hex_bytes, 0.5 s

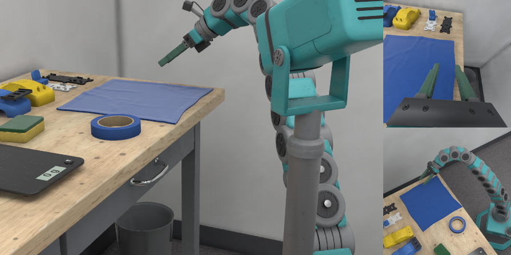R -71 341 1541, -73 63 26, 33 0 94, 40. Camera 1325, 0 33 94, 100 0 0

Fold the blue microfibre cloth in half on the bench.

74685C9F280073880E802
